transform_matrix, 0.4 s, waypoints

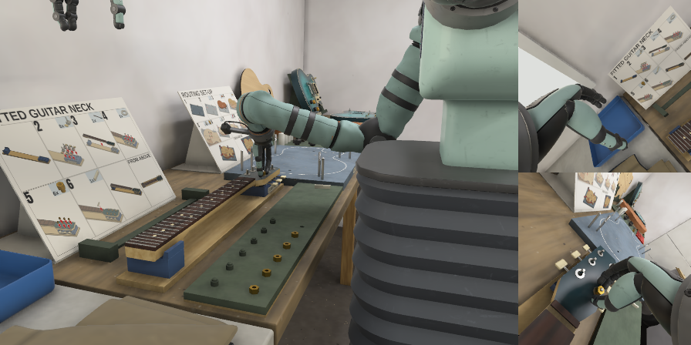R 442 -284 58, 0 0 -100, 4 -100 0, 21, tips 12 23 104, 20 56 105, 6 56 105. L 502 256 388, 0 0 -100, -100 0 0, 70, tips 12 2 105, 18 -80 105, 3 -81 105. Base. Camera 77 774 329, 32 -92 -24, -94 -33 0
right matrix: 0.999 0.040 0.002 0.442 0.040 -0.999 0.000 -0.284 0.002 0.000 -1.000 0.058; gripper: 0.021; thumb: 0.012 0.023 0.104; index: 0.020 0.056 0.105; middle: 0.006 0.056 0.105
left matrix: -0.003 -1.000 0.004 0.502 -1.000 0.003 -0.003 0.256 0.003 -0.004 -1.000 0.388; gripper: 0.070; thumb: 0.012 0.002 0.105; index: 0.018 -0.080 0.105; middle: 0.003 -0.081 0.105
base: 0.000 0.000 0.000

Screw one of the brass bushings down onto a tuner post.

right matrix: 0.699 0.715 0.005 0.441 0.715 -0.699 0.006 -0.285 0.008 -0.001 -1.000 0.058; thumb: 0.013 0.023 0.104; index: 0.020 0.057 0.105
left matrix: -0.003 -1.000 0.004 0.501 -1.000 0.003 -0.002 0.255 0.002 -0.004 -1.000 0.389; index: 0.017 -0.080 0.105
